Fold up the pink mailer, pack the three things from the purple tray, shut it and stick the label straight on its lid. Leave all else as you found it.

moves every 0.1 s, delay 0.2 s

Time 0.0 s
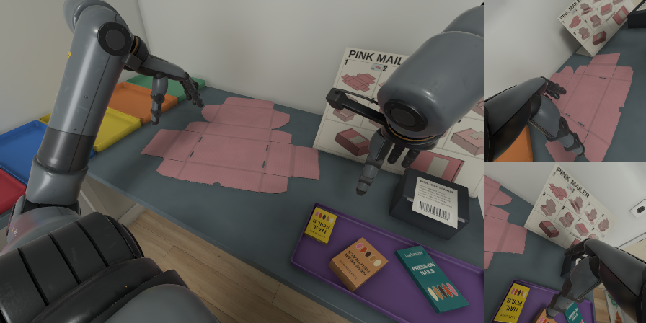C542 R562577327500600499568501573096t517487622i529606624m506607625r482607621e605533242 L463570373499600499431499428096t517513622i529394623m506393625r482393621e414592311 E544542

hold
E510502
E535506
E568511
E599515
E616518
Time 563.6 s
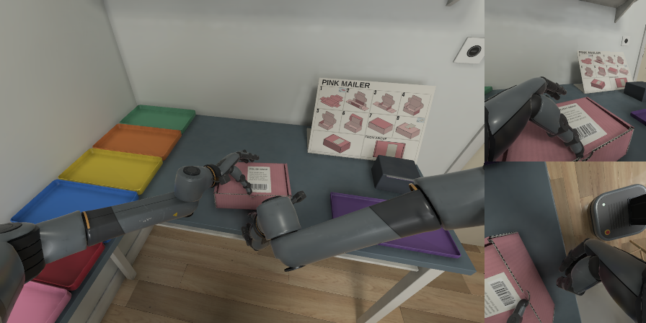C541 R509645349458547578522588459010t517533624i525560625m506560625r486561621e591553298 L508631381570569515486533407096t517513620i529395624m506395625r482395621e406592294 E509541

L498502484e492502491
L499502487e495502493
L502502489
L506502492
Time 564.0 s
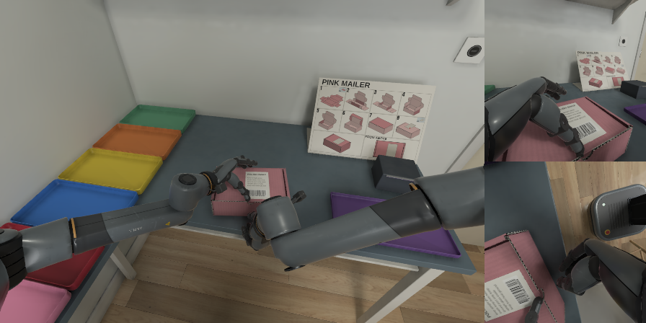C541 R509645349458547578522588459010t517533624i525560625m506560625r486561621e591553298 L506631375570569515486533407096t517512621i529395624m506395625r482395621e402591291 E509541

L509502495
L511502497
L511502498
L507501499
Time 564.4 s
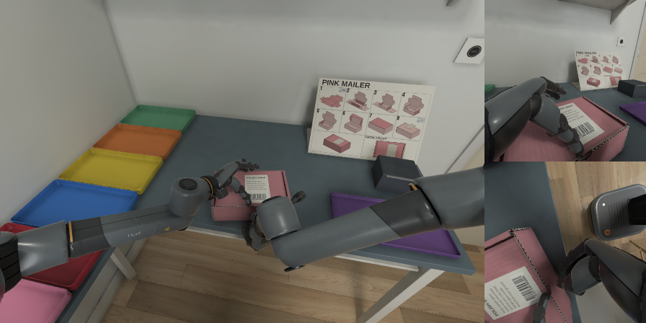C541 R509645349458547578522588459010t517533624i525560625m506560625r486561621e591553298 L509631372570570514486533407096t517513620i529395624m506395625r482395621e403592291 E509541

hold
hold
hold
hold
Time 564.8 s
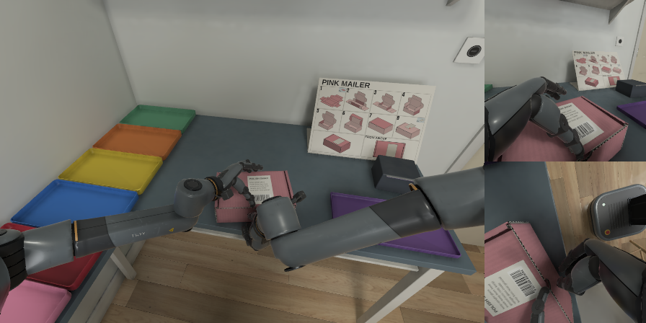C541 R509645349458547578522588459010t517533624i525560625m506560625r486561621e591553298 L511631371570570514486533407096t517514620i529395624m506395625r482395621e403592292 E509541

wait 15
Lt498501499
hold
hold
Lt498501500
hold
hold
hold
Lt499501499
hold
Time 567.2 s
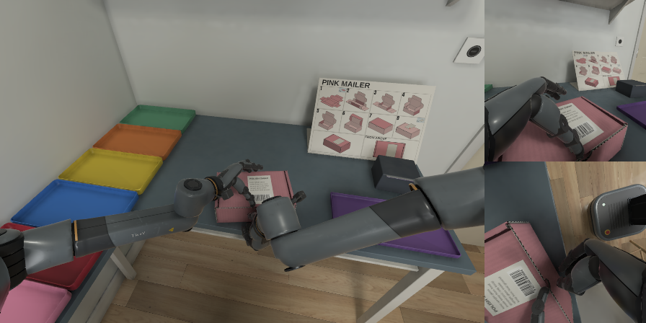C541 R509645349458547578522588459010t517533624i525560625m506560625r486561621e591553298 L511631371570570514486533407096t516514620i529395624m506395625r482395621e403592292 E509541

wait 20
Lt499501500
hold
hold
hold
hold
hold
hold
hold
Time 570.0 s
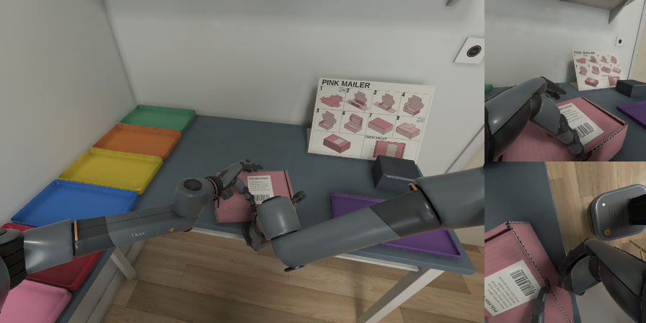C541 R509645349458547578522588459010t517533624i525560625m506560625r486561621e591553298 L511631372570570514486533407096t517514620i529395624m506395625r482395621e403592292 E509541

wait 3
R501496491 L501499500
R503492483 L501495501
R506490485 L501491503
R509490491 L502489506t500499501
R510489493 L506490515t501497502
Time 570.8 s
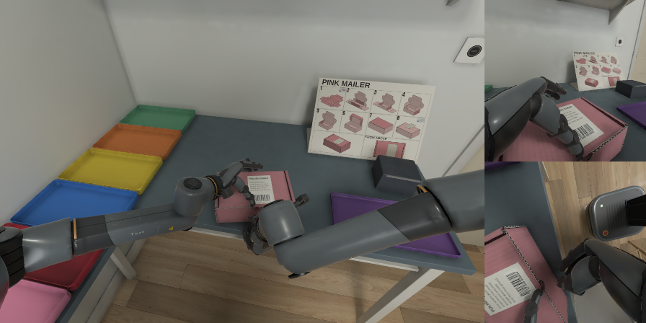C541 R511642344458547578522588459010t517533624i525560625m506560625r486561621e594551296 L511629372570570514486533407096t516514620i529395624m506395625r482395621e403590293 E509541

R512488494 L512492526t501497502
R513486495 L518495532
R513484495 L519497536
R514483493 L517500535
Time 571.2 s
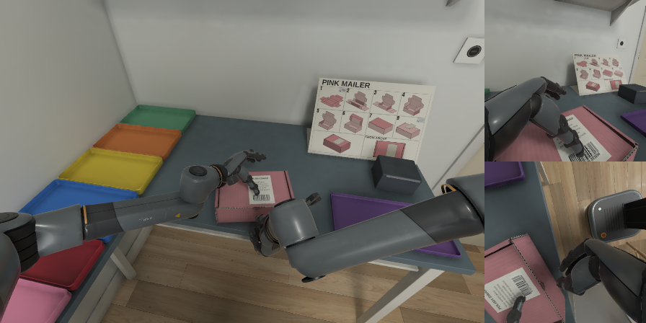C541 R516637342458547578522588459010t517533624i525560625m506560625r486561621e599546292 L516626382571569514486533407096t517512622i529395624m506395625r482395621e410588300 E509541

R513483493 L514503533
R508490496 L510505526
R502497499 L506507517
L503508509
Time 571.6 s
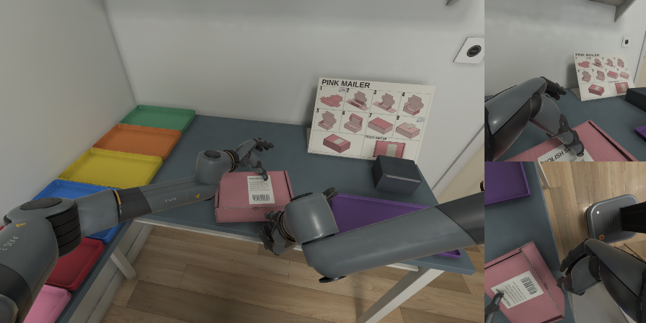C541 R521630339458547578522588459010t517533624i525560625m506560625r486561621e604541287 L522627396571569514485533407096t517511622i529395624m506395625r482395621e422589307 E509541

R499500500 L500508504
L500506501
L500506500
hold
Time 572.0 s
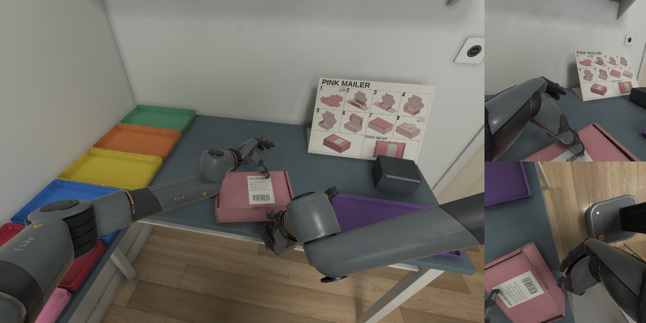C541 R521630339458547578522588459010t517533624i525560625m506560625r486561621e604541287 L523630399571569514486533407096t518512622i529395624m506395625r482395621e426592307 E509541

hold
L501502499t497499500
L500498499t496499500
L496494499
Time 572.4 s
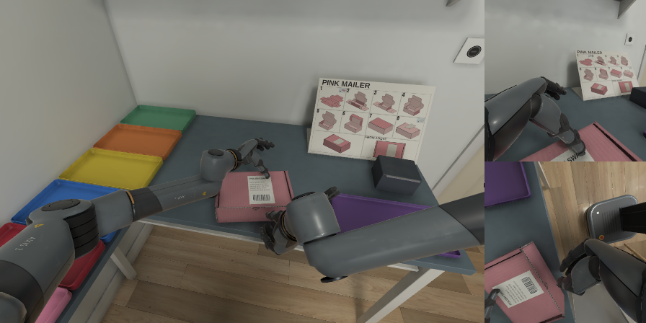C541 R521630339458547578522588459010t517533624i525560625m506560625r486561621e604541288 L523630399571570513486533407096t519511622i529395624m506395625r482395621e426591307 E509541

L491491499
L484492498t500501500
L478495499t501501500
L475499499
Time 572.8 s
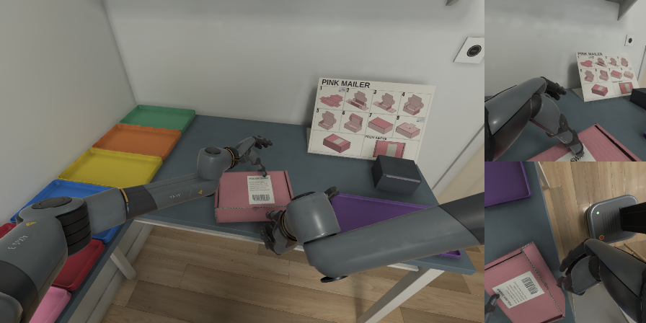C541 R521630339458547578522588459010t517533624i525560625m506560625r486561621e604541287 L519627398570569514486533407096t516510622i529395624m506395625r482395621e421589306 E509541

L477502499
L484505499
L491507500
L496507500
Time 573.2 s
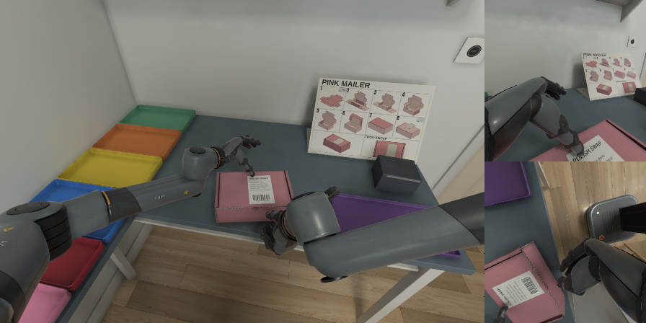C541 R521630339458547578522588459010t517533624i525560625m506560625r486561621e604541287 L509628398571569514486534407096t516511622i529395624m506395625r482395621e415589303 E509541

L499506500
L500505500
L501506500
L501506500
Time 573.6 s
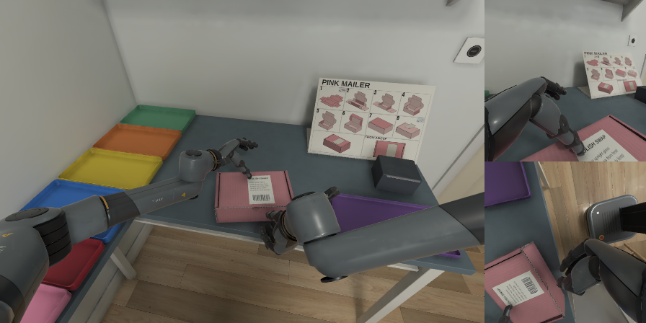C541 R521630339458547578522588459010t517533624i525560625m506560625r486561621e604541288 L508630398571569514486533407096t518511622i529395624m506395625r482395621e416591302 E509541

Lt498500500
L501502500
L501497500t497500500
L501490498t496500499
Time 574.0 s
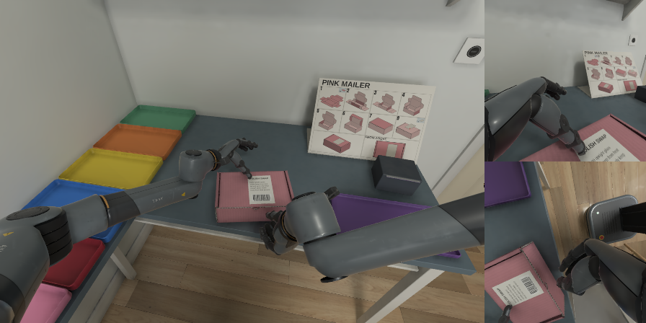C541 R521630339458547578522588459010t517533624i525560625m506560625r486561621e604541288 L508630398571570514486533407096t519511623i529395624m506395625r482395621e416590303 E509541

L499485497t498500500
L498489497t500501500
hold
Lt501500500
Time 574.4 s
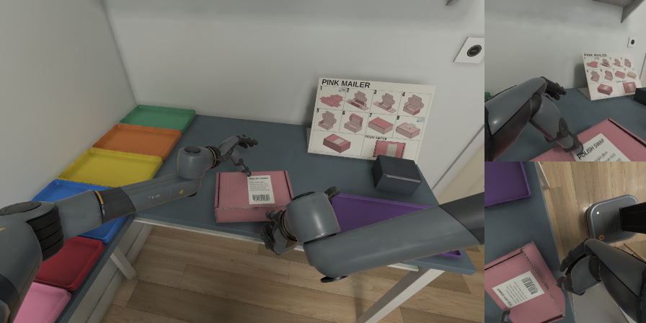C541 R521630339458547578522588459010t517533624i525560625m506560625r486561621e604541287 L507625397571569514486534407096t516512622i529395624m506395625r482395621e413587303 E509541

hold
R502499500t500498500i500502500m500503500r500502500 L498498500
R509492499t500492500i501508500m500508500r499508500 L489487497
R518485498t500487500i501513500m500513500r499509500 L479476494
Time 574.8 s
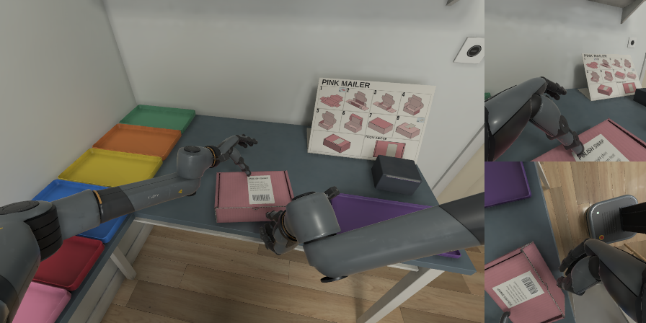C541 R521630339458547578522588459011t517533624i525560625m506560625r486561621e604541287 L507625397571569514486533407096t516512622i529395624m506395625r482395621e413587302 E509541

R524482497t500483500i502517500m500513500r499512500 L473475493
R527481497t500482500i502518500m500515500r499515500 L471478494
R530484499t500482500i502518500m500516500r498520500 L469482495
R533487500t500482499i502518500m500518500r498517501 L467486495
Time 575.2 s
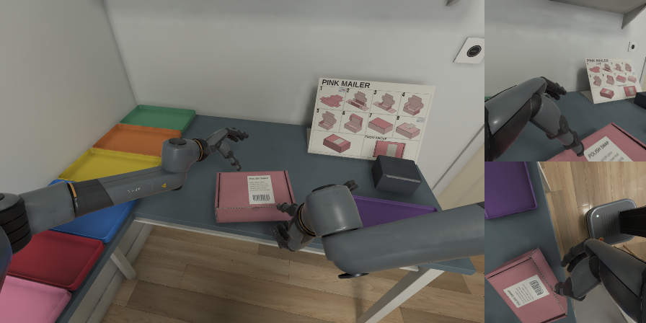C541 R531623338458547578522588459044t517516624i526578625m506576625r485575621e612534278 L496615395570570515486534407096t517512622i529395624m506395625r482395621e403578299 E509541

R534488501t500482499i501515500m500521500r498517500 L466488495
R535489501t500483498i502516498m500520499r498518499e514490469 L467489496
R535490502t500488498m500514499e512492469 L465489497e485495484
R535492503r499509499e510495471 L463491497
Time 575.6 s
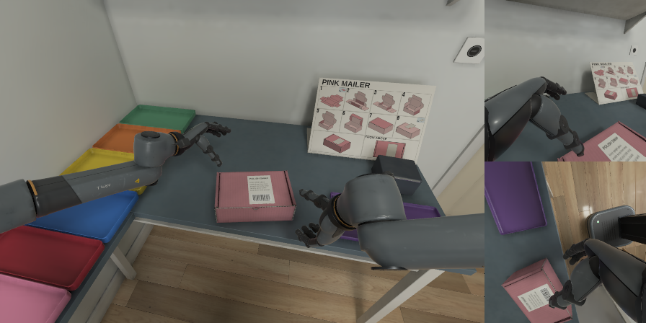C541 R546617339458547578522588459089t517494623i528599625m506600625r483598622e619530264 L482610393570569515486534407096t517512622i529395624m506395625r482395621e394572292 E509541

R534494504 L461494498
R533495504i500501500 L465495499
R531497504t500499500 L479498499
R526498505 L494499500
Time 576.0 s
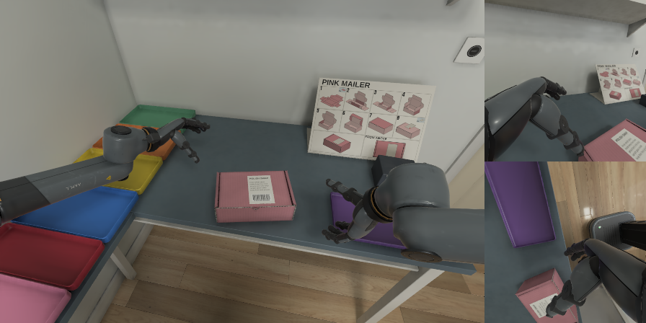C541 R561614340458547578522588459096t517488622i529606623m506607624r482606621e624529251 L465606391570569515486534407096t517512622i529395624m506395625r482395621e389570285 E509541

R516499504
hold
hold
hold
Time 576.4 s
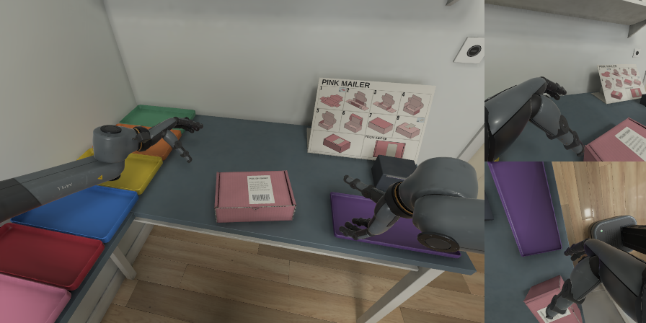C541 R568614341458547578522588459096t517487622i529606623m506607624r482607621e624529247 L464606391571569514486534407096t517512622i529395624m506395625r482395621e388570284 E509541

hold
L500500500
hold
hold
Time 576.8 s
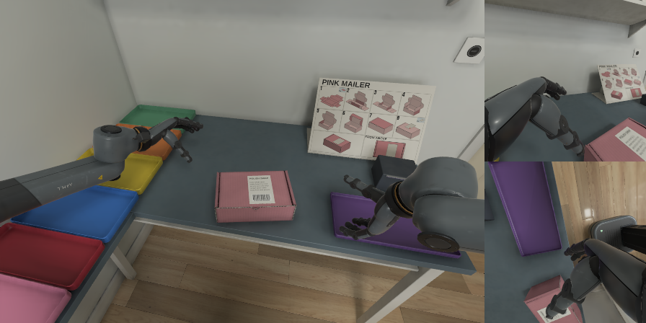C541 R568614341458547578522588459096t517487622i529606623m506607624r482607621e625529247 L464606391571569514486534407096t517512622i529395624m506395625r482395621e388570284 E509541

hold
hold
hold
hold
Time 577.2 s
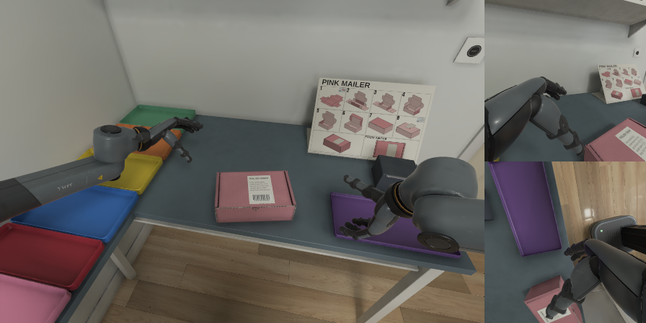C541 R568614341458547578522588459096t517487622i529606623m506607624r482607621e625529247 L464606391571569514486534407096t517512622i529395624m506395625r482395621e388570284 E509541

hold
hold
hold
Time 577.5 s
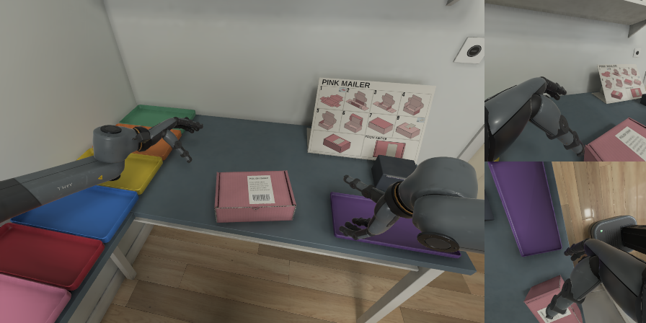C541 R568614341458547578522588459096t517487622i529606623m506607624r482607621e625529247 L464606391571569514486534407096t517512622i529395624m506395625r482395621e388570284 E509541

hold
hold
hold
hold
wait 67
done
